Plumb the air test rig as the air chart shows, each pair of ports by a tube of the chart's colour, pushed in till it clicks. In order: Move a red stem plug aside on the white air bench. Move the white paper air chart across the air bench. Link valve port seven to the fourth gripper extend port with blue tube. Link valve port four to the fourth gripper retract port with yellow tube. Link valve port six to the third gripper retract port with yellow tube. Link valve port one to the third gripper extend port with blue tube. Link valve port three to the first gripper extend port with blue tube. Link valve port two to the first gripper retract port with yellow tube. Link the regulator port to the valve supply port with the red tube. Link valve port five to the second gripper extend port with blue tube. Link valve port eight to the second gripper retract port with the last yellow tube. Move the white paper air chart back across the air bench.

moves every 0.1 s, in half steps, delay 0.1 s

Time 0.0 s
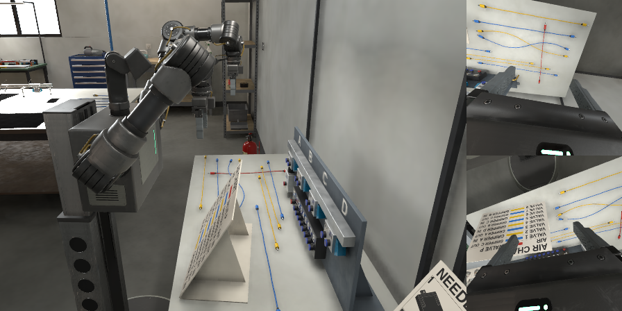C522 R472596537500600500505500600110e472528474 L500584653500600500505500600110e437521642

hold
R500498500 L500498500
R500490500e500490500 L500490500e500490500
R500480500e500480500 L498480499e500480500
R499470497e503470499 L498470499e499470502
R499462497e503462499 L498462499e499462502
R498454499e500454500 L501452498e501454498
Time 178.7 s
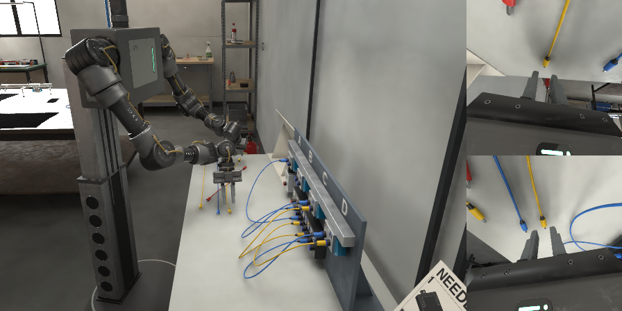C522 R495676556507591460599500517023e433614532 L508676693517579559404500528024e439610705

hold
L500500500
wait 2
R499514496 L500514498
R501526496 L499528496
R501536496500502500500 L499536496502500498500
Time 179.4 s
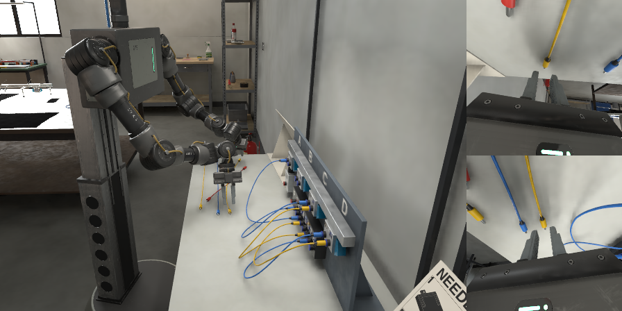C522 R495679556507591460599500516023e432615533 L508679693517579559404500528024e440610704

R500534500 L500534498502502498500
R500528500 L500528500
R500520500 L500520498
L500512498
hold
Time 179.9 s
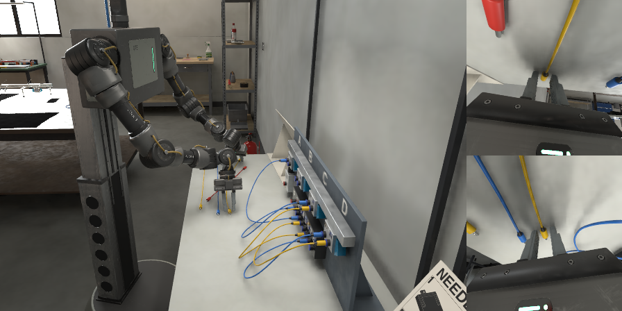C522 R495685556506591460599500516023e431615537 L508685692518578559404500529024e441611702

hold
hold
R500500500500500500476 L500500500498500500476
hold
L500500500500500500500
hold
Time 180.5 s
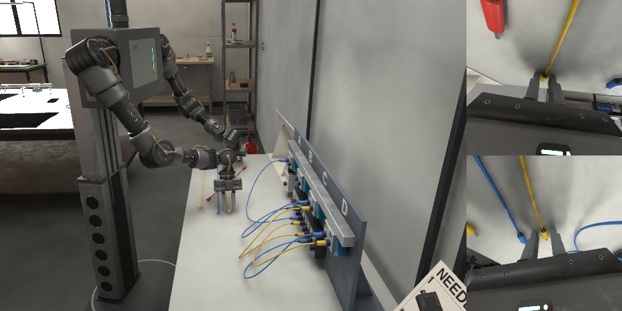C522 R495685556506591460599500516012e431615537 L507685692518579559404500529012e440612702

hold
hold
hold
hold
hold
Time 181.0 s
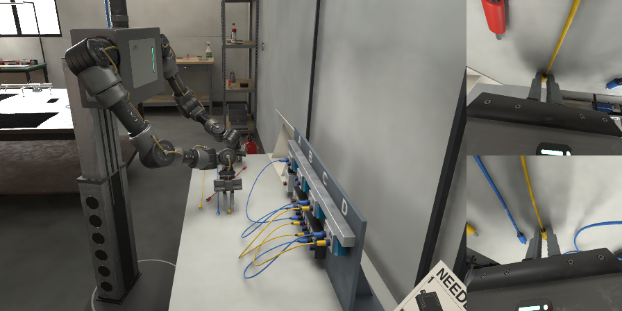C522 R495685556506591460599500516011e431615537 L508685692518579559404500529011e441611702

hold
hold
hold
hold
hold
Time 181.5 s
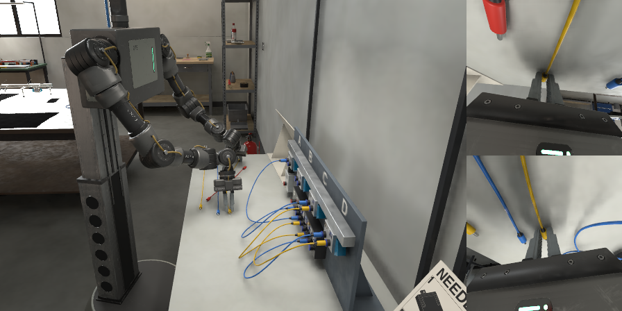C522 R495685556506591460599500516011e431615537 L508685692518579559404500529011e441611702

hold
hold
hold
hold
hold
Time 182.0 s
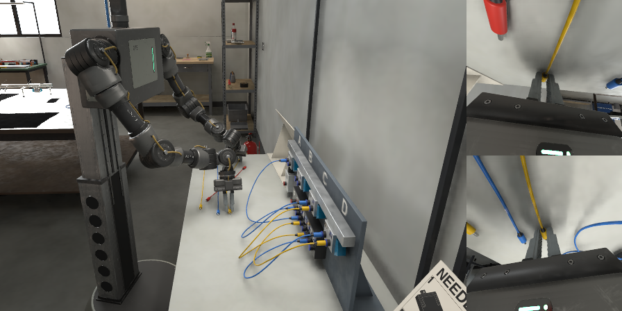C522 R495685556506591460599500516011e431615537 L508685692518579559404500529011e441611702

hold
hold
hold
hold
hold
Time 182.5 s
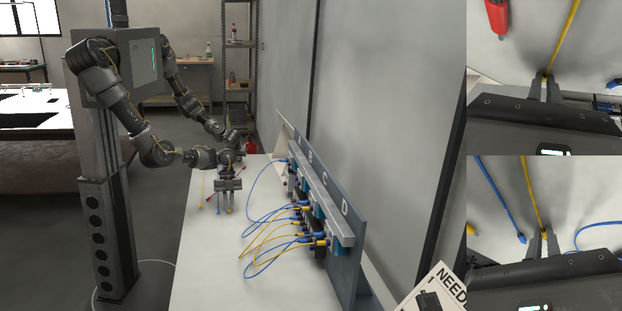C522 R495685556506591460599500516011e431615537 L508685692518579559404500529011e441611702

hold
hold
hold
hold
hold
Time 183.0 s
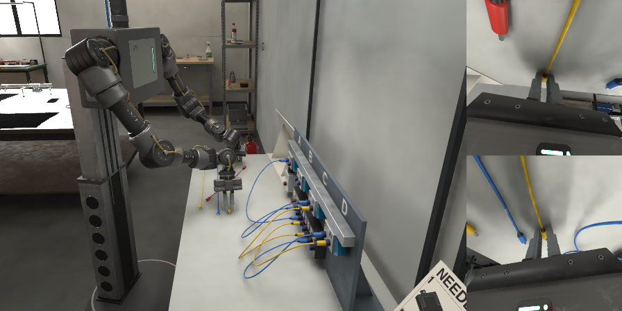C522 R495685556506591460599500516011e431615537 L508685692518579559404500529011e441611702

hold
hold
hold
hold
R500488500 L500486498
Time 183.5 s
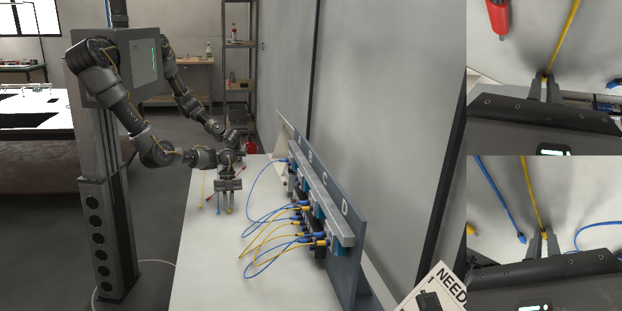C522 R495685556506591460599500516011e431615537 L508685692518579559404500529011e441611702

R500470502 L499472494500502500500
R505446503502490498500 L499454486498510498500
R508430500502480498500 L500442473498520498500
R512416489499470496500 L511428455495530497500
R512408481499466496500 L521420438495536497500
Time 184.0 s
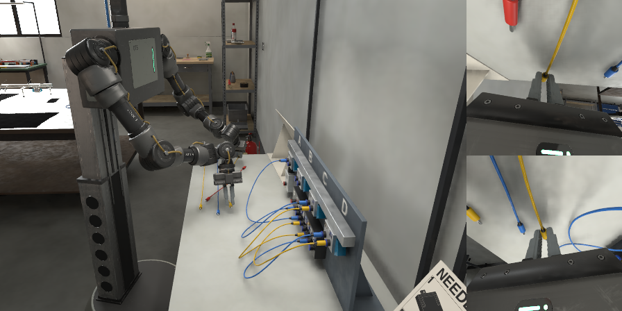C522 R496674556511591461597498524011e433614527 L508675688524579556407502538011e440608708

R512412473497462497500 L528422424495538497500
R510422471495460497500 L532426413495540497500
R506436470495462495500 L535436408495540497500
R501442469492462493500 L536442404493540497500e523510473
R501448469492462493500 L535452398493538497500e522514462
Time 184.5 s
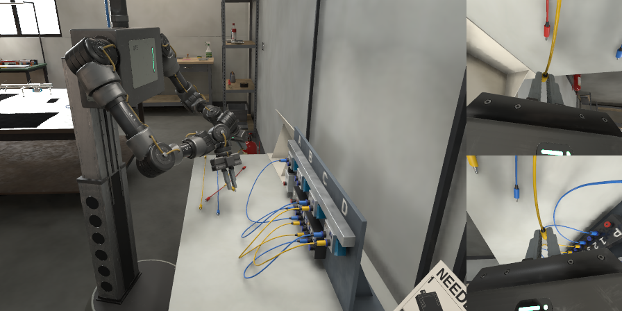C522 R498654550527590465584495554011e435611509 L515657668543580541425506566011e446606707

R503454469492462493500 L534458392495538495500e527514457
R503458469492462492500 L533464388495540495500e531512454
R503462469490462490500 L532470386495540495500e528514451
R506462470490462490500 L530476383495540495500e527516445
R506464472490462490500 L528480383495540495500e526514443
